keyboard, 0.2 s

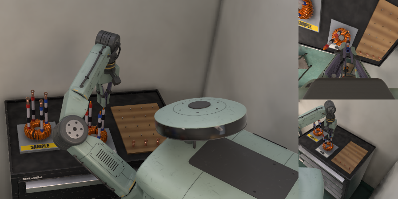R -61 1059 1529, 0 100 1, 82 0 57, 10. Base. Camera 1244, 6 56 83, 99 -10 0

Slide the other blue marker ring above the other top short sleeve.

> d1 f9 x10
